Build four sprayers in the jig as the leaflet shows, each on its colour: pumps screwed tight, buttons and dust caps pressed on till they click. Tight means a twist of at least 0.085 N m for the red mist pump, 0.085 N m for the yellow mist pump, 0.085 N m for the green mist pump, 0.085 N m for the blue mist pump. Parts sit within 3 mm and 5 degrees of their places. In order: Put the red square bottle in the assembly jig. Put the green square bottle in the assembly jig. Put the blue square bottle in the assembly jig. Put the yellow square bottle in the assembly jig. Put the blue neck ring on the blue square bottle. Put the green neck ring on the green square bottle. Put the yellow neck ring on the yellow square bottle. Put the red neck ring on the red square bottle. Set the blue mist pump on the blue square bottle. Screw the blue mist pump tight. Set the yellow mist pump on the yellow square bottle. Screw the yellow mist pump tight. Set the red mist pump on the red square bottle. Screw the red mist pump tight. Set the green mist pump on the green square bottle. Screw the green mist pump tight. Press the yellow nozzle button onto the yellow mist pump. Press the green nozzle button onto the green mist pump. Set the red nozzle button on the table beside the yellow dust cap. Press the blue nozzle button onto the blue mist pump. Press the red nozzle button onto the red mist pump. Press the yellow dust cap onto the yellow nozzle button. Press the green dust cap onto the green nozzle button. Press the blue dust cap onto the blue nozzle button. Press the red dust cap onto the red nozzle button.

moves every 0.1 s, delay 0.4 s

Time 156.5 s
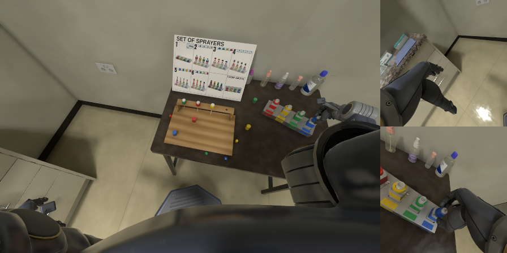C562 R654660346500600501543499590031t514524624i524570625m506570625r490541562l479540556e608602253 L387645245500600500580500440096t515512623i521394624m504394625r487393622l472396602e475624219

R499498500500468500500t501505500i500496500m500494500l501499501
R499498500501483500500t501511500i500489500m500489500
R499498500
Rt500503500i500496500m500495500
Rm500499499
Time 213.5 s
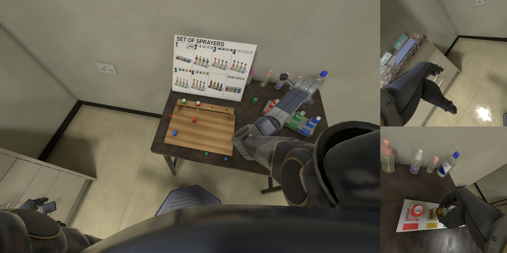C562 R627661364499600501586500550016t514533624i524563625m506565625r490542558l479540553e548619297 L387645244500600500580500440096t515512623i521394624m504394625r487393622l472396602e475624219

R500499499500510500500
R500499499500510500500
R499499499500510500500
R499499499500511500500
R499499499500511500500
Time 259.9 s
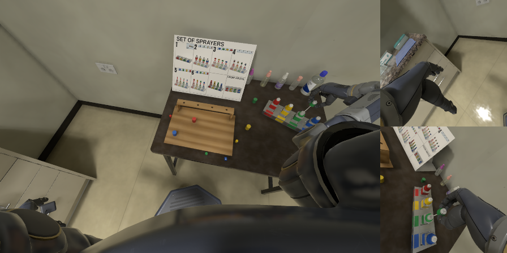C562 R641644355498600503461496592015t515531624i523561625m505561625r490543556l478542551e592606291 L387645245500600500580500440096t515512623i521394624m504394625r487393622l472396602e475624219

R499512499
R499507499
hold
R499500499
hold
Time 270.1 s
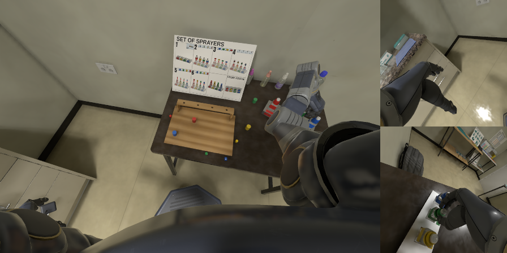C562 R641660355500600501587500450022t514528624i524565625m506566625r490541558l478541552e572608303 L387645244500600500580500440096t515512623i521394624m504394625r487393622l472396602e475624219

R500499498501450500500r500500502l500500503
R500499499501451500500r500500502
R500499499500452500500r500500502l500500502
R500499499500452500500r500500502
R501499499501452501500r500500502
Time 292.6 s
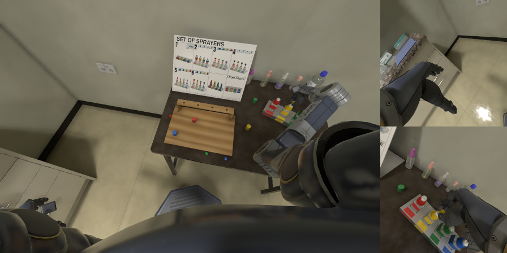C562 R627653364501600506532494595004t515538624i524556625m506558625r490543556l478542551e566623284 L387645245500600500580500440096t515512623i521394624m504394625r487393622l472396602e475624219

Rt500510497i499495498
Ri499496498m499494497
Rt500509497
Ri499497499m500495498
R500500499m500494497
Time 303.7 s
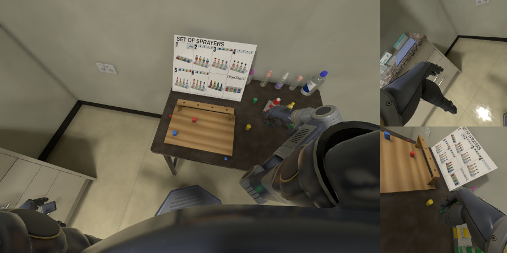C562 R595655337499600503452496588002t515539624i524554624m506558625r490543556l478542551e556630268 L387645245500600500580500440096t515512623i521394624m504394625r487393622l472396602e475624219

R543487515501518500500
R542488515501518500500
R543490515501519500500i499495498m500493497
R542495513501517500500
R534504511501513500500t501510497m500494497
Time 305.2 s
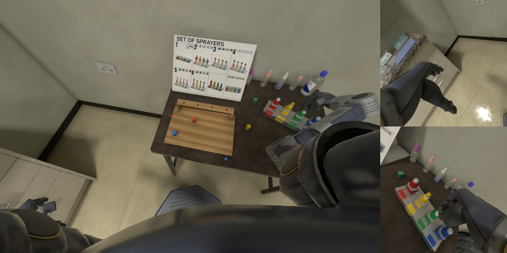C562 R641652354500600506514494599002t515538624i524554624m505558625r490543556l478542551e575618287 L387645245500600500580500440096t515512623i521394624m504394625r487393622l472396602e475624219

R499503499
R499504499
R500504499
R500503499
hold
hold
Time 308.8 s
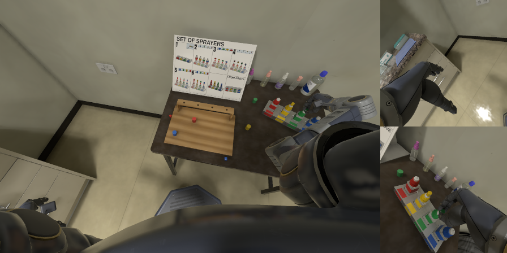C562 R641655355500600506514494599004t514537624i524554624m506559625r490543556l478542551e575619287 L387645245500600500580500440096t515512623i521394624m504394625r487393622l472396602e475624219

Ri500508501m500503501r500499504l500499503
Rr500498506l501498506
Rt500499501r500498505
Rr500499504
Rr500500502l500500502
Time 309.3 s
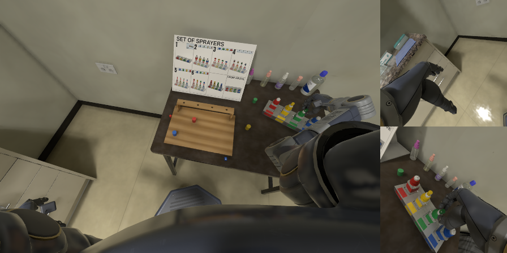C562 R641656355500600506514494599021t515529624i524564624m506567625r490542559l478540554e575619286 L387645245500600500580500440096t515512623i521394624m504394625r487393622l472396602e475624219

R499494499r500500502
R498488499
R494486499
R487488500
R473492501499501500500
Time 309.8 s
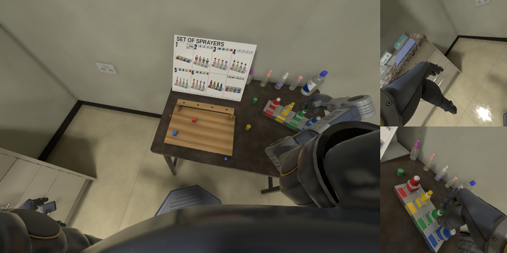C562 R641656355500600506514494599024t515528625i524567625m506566626r490541565l479539559e575619287 L387645245500600500580500440096t515512623i521394624m504394625r487393622l472396602e475624219

R459494501499501499500
R451495501499501498500
R447495501498501499500
R446496501498501499500
R447497502499501499500
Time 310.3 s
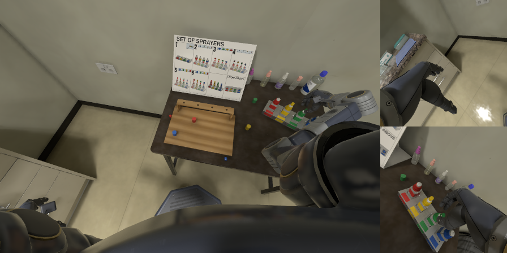C562 R632650355501600505515495599024t515528625i524567625m506566626r490540566l478539559e568623284 L387645245500600500580500440096t515512623i521394624m504394625r487393622l472396602e475624219

R447498502499501499500
R446498501498501499500
R446499501498501499500
R446500502499500499500
R446500503499500499500
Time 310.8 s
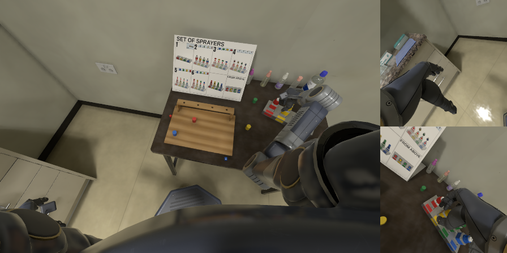C562 R603648356504600503517497598024t515528625i524567625m506566626r490540566l478539559e554629272 L387645245500600500580500440096t515512623i521394624m504394625r487393622l472396602e476624219

R447501504498501499500
R453500504498501499500
R460499502499501499500
R471499501
R482499500499500500500
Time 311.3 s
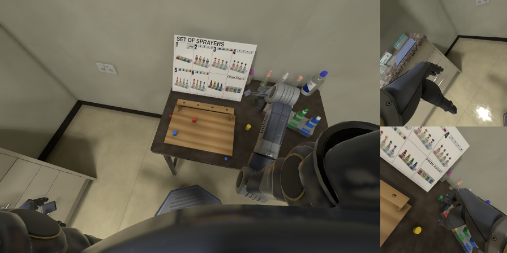C562 R573648358507600500518499598024t515528625i524567625m506566626r490540566l478539559e549631264 L387645245500600500580500440096t515512623i521394624m504394625r487393622l472396602e476624219

R491499500
R497500499500500500500
R500500499
hold
hold
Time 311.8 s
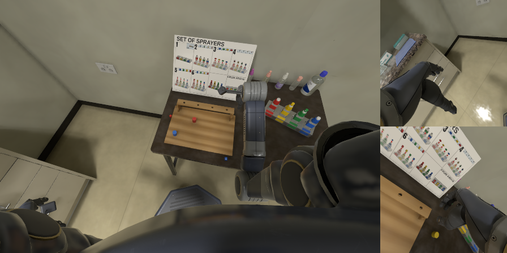C562 R556648359509600498520501598024t515528625i524567625m506566626r490540566l478539559e549631265 L387645245500600500580500440096t515512623i521394624m504394625r487393622l472396602e476624219

hold
hold
R501500499
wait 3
Rt500498500i499503501m500499499
Rt500488502i498514503m500488490
Rt500474501i497528501m499478472
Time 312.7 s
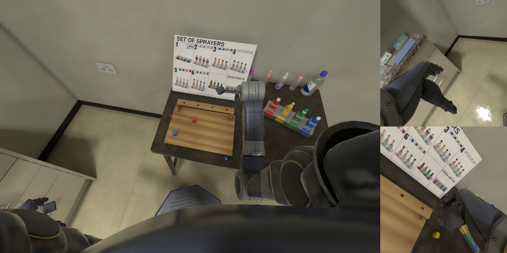C562 R556648359509600498520501598024t515528625i524567625m506566626r490540566l478539559e549631265 L387645245500600500580500440096t515512623i521394624m504394625r487393622l472396602e476624219

Rt500466499i494532498m500479458
Rt500471497i494525496m500489461
Ri494514497m501498480
Rm501499493
Rm501501496
hold
Rm500501497
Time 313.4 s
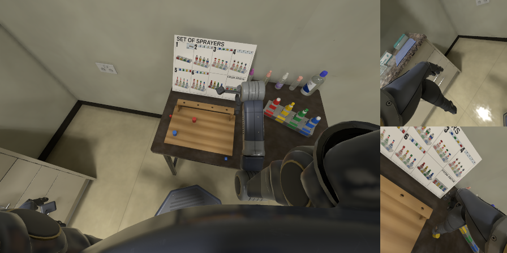C562 R556648359509600498520501598066t515492624i517603625m505543580r490540566l478539559e549631265 L387645245500600500580500440096t515512623i521394624m504394625r487393622l472396602e476624219

hold
hold
hold
hold
hold
hold
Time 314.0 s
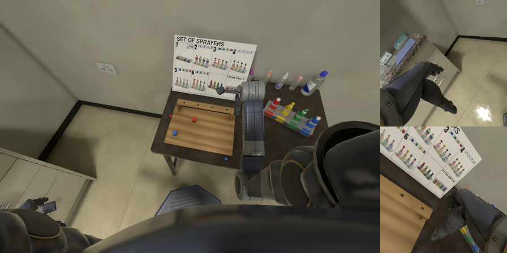C562 R556648359509600498520501598071t515488623i515604624m506543574r490540566l478539559e549631265 L387645245500600500580500440096t515512623i521394624m504394625r487393622l472396602e476624219

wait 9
R500493499
R497486500t500508501i500496501
R482483501t500516501i500488501
R467485502500500499500t500515501i500488501
R456491502500501498500t500513500i500491499
R449498503t500513500i500491499
R447503503499501499500t500514500i500489500
R448506503499501498500t500514500i500487500
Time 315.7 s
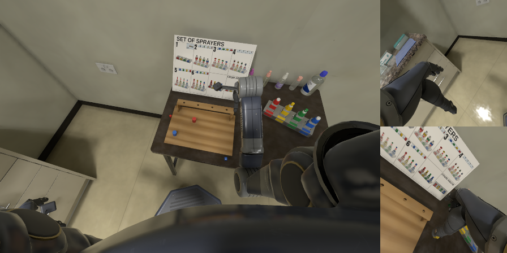C562 R548642360509600498520500598052t515502624i515593626m506543574r490540566l478539559e548630269 L387645245500600500580500440096t515512623i521394624m504394625r487393622l472396602e475624219

R449507503t500511500i500487500
R449508503500501499500t500509500i500488500
R448508502500501499500t500497500i500498500
R447508502500500499500t501503499i501495499m500500499r500500499l500500499
R448510503500500498500t501501500i500497500m500500501r500499500l501500500
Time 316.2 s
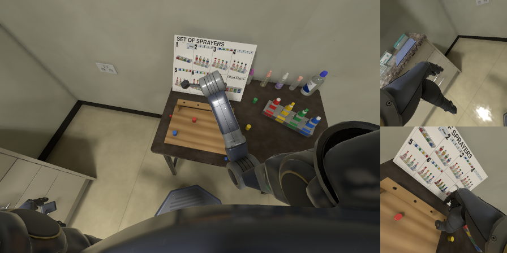C562 R520644362512599497522501598025t515520624i515577625m506543574r490540566l478539559e543628277 L387645245500600500580500440096t515512623i521394624m504394625r487393622l472396602e476624219

R449512503500501498500t500504500
R451515502t500503500i499497500m500500501r500500501l500500501
R453520501500501500500i500498500
R459529501500501499500t500507499i500493499m500500498r500501498l500500499
R467536500t500501500i500499500m500500499r500500499l501500500
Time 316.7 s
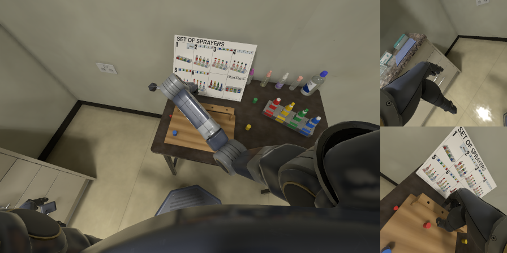C562 R491650363516599496524500597017t515524624i516569625m506543574r490540566l479539559e531622287 L387645245500600500580500440096t515512623i521394624m504394625r487393622l472396602e476624219

R480538499500500500500t500505499i500495499m500500499r500500499l500500499
R493534499500500500500t500498501i500502501m500500501r500500501l500500501
R500525499
R503515499
hold
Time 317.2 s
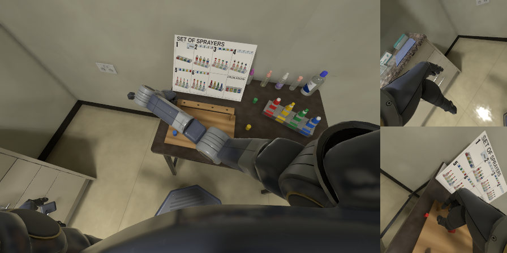C562 R471667364518598495525500597011t515529624i515565625m506543573r490540565l479539559e518613292 L387645244500600500580500440096t515512623i521394624m504394625r487393622l472396602e476624219

R502501499
hold
hold
R501503500500499500500
R501506499500498500500
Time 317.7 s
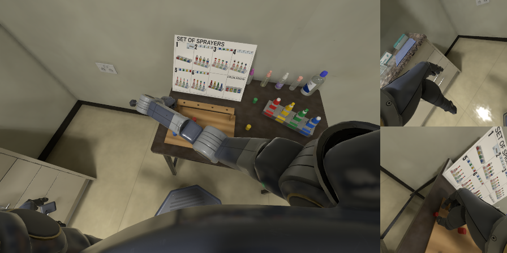C562 R471674364518598495525500597013t515527625i515567626m506543574r490540566l479539560e517613292 L387645244500600500580500440096t515512623i521394624m504394625r487393622l472396602e476624219

R501508499500497500500
R502510499500497500500
R503512499
R504512499
R503509498
R502505498t500506500i500494500
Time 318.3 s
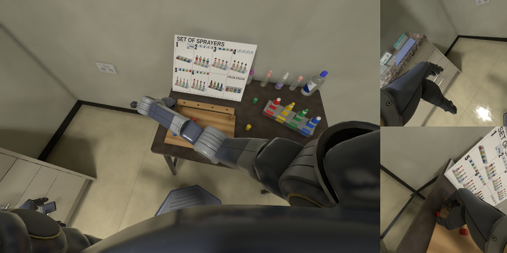C562 R471678364519598496522500598013t515527625i515567626m506543574r490540566l479539560e517613292 L387645244500600500580500440096t515512623i521394624m504394625r487393622l472396602e476624219

R501502499
Rt500506500i501493500
R501503498499499500500t500506500i501491499
Rt500505500i501491499
Rt500505500i501491499
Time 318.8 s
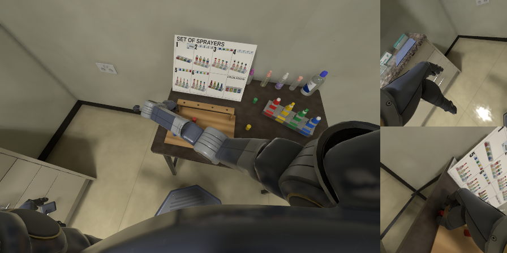C562 R472682364519598496521500598010t515529625i515566626m506543574r490540566l479539560e517613292 L387645245500600500580500440096t515512623i521394624m504394625r487393622l472396602e476624219

Rt500502499i501495499
Rt500506498i501491497m500500499r500500499l500500499
Rt501511496i503486495m500500497r500500497l501500497
R501502497t501514495i503484494
R500497497m500500497r500500497
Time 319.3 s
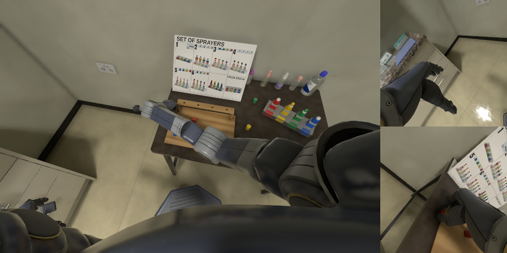C562 R471682364519598497520499598001t515536625i515560627m506543574r490540566l479539560e517613292 L387645245500600500580500440096t515512623i521394624m504394625r487393622l472396602e476624219

R499489498m500500497r500500497l501500497
R498475499t502511496i502488496m500500497
R499465499t502508498i501492498m500500497r500500497
R508458500500501500500t502507498m500500497r500500497l500500498
R519455502t502508498i500491497m500500497l500501498
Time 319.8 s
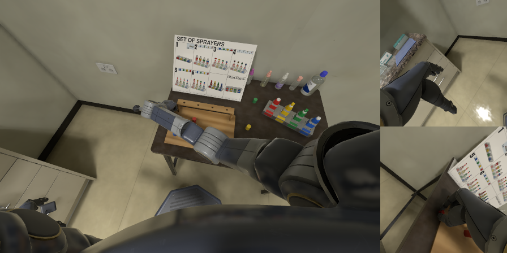C562 R471681363519598496520500598000t515537624i516558626m506543571r490540563l479539557e517614292 L387645244500600500580500440096t515512623i521394624m504394625r487393622l472396602e476624219

R530459502500501500500t502510497i501489496m500500497r500501498
R540467501500502500500t502512497i501488496m500500497l500501499
R547475501t502514496i502488496m500501498r499501498l500501499
R550482501t502515495i502487495m500501498l500501499
R552487500500501499500r499501498l500501499
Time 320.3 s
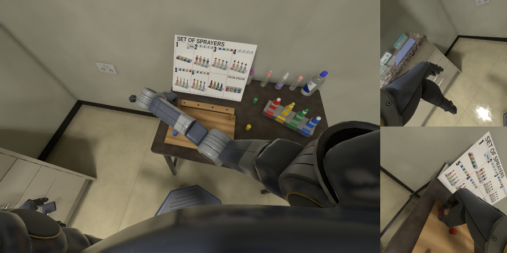C562 R476660364518598496521500598000t515536624i516558626m507544566r491540559l479540553e524617290 L387645244500600500580500440096t515512623i521394624m504394625r487393622l472396602e476624219

R553491500500502499500m500501499l500501499
R553493499r500502499
R553495499500501500500
R553497498
R553499498500501500500
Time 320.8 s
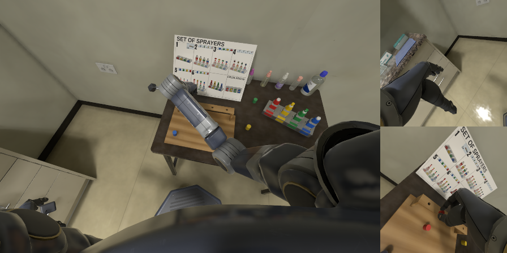C562 R502649365518598496523500597000t515537624i516558626m507545563r490541557l478541552e536624284 L387645244500600500580500440096t515512623i521394624m504394625r487393622l472396602e476624219

R553502498500502500500
R552504498
R552506497500501499500
R553508497500501499500
R552511498500501500500
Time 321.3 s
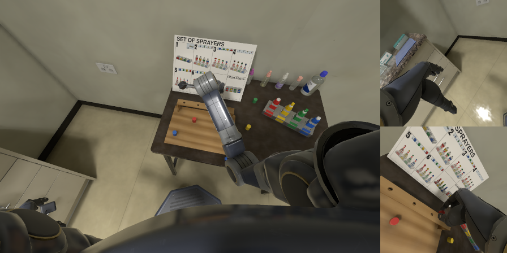C562 R532647365518598495525500597000t515537624i516558626m507545563r490543556l478542551e545629275 L387645245500600500580500440096t515512623i521394624m504394625r487393622l472396602e476624219

R550515498500501500500
R546521498500502499500
R542527498
R535535498501501500500t503513495
R528540498501501500500
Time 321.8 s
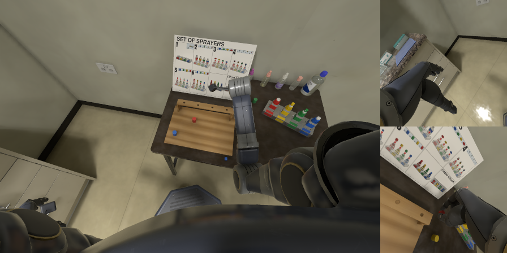C562 R561652364518598495527500596000t515537624i516558626m507545563r490543556l478542551e549630269 L387645245500600500580500440096t515512623i521394624m504394625r487393622l472396602e476624219

R517540499
R508535499
R503524499
R501514499
R500506499t502510497i501491497
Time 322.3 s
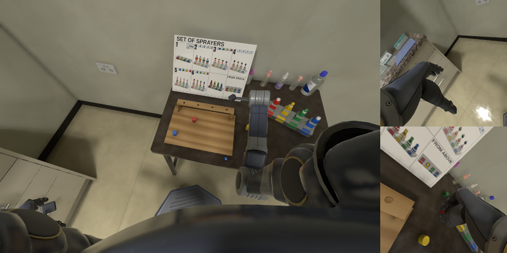C562 R580671364518598494529501596000t516536624i516558626m507545563r490543556l478542551e549630266 L387645245500600500580500440096t515512623i521394624m504394625r487393622l472396602e475624219

Rt502507498i501494498
Rm500499502r500500501l500499501
Rr500499502
Rt501507498m500499502l501499502
hold
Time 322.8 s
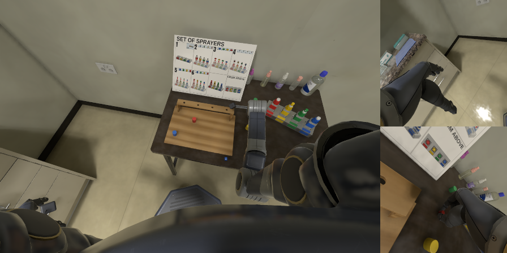C562 R582681364518598494529500596000t516536624i516558626m507545563r490543556l478542551e549631265 L387645245500600500580500440096t515512623i521394624m504394625r487393622l472396602e476624219

R500499500
hold
hold
hold
hold
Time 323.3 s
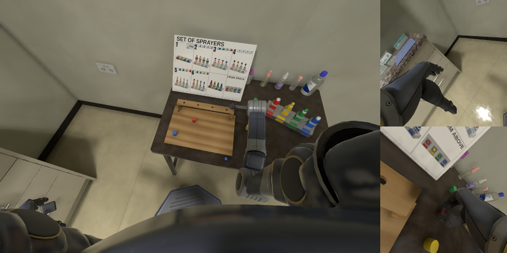C562 R582681364518598494529500596000t517536624i516559626m507544565r490542558l479541553e549631265 L387645245500600500580500440096t515512623i521394624m504394625r487393622l472396602e476624219

Rt499506498i501492498m500500501
R500500499
R501502499
R501503499
R501503499
hold
R500499499t500508498
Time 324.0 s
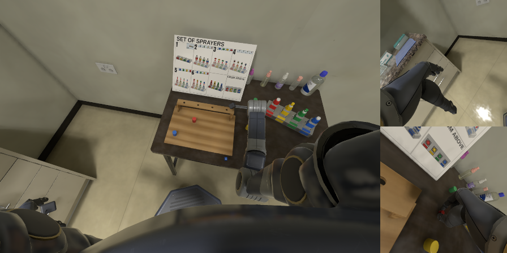C562 R582681364518598494529500596001t516536624i516559626m507544566r490542558l479541553e550631265 L387645245500600500580500440096t515512623i521394624m504394625r487393622l472396602e476624219

Ri501493498
hold
Rt500507498
hold
hold
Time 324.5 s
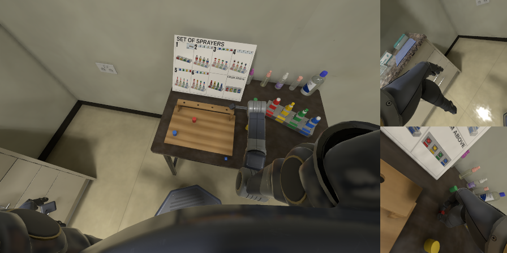C562 R582682364518598494529500596000t516536624i516558626m507544566r490542558l479541553e550631265 L387645245500600500580500440096t515512623i521394624m504394625r487393622l472396602e476624219

Rt500506498i501494498
Rt500502499i500497499
R500499499t500499500i500501500
Rt500498500i500502500
Rt500497500i500503500
Rt500496500i499504500
Rt500491500i499510500m500500502r500500502l500500502
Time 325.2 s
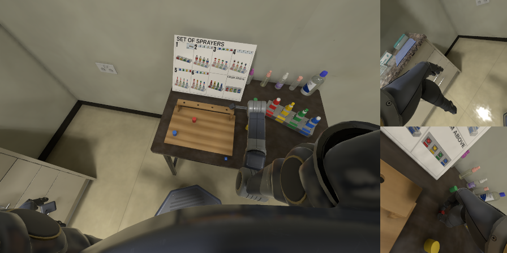C562 R582682364518598494529500596001t516535624i516559626m507544566r490542558l479541553e550631265 L387645245500600500580500440096t515512623i521394624m504394625r487393622l472396602e476624219

Ri499508499m500501504r500500503l500499504
Rr500500504
Rt499498500m499501503r500500503l500500503
Rm499500502l500500502
Ri500499500m500500502r500500502l500500502
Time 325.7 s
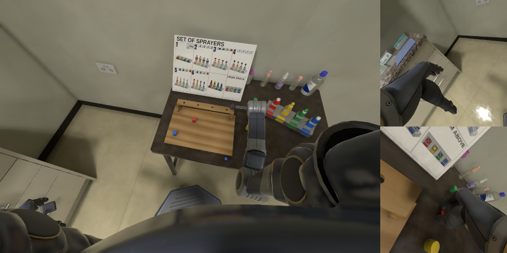C562 R582682364518598494529500596012t516528624i515566626m507544567r490542559l479541554e550631265 L387645245500600500580500440096t515512623i521394624m504394625r487393622l472396602e476624219

R500498499i500499500m500500502
R499494499
R498488500r500499501
R495480498501501500500m500499501l501499501
R492474494502503500500t500502500i500498500m500499502r500499502
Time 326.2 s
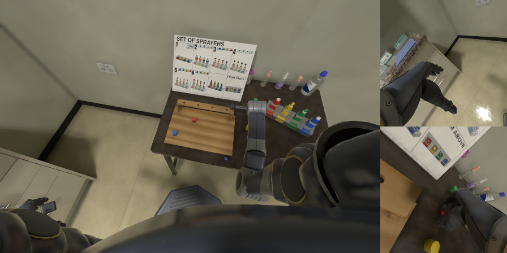C562 R582682364518598494529500596017t515525624i515569625m506545572r490542564l478540559e550631265 L387645245500600500580500440096t515512623i521394624m504394625r487393622l472396602e476624219

R489478487504506501500t500504499r500499501
R487485480507510501500t500502500i500499500
R486491475509513501500t500503500i500497500
R485495472510514502500t500499500i500499500
R486498471511515502500t500503499i500496499
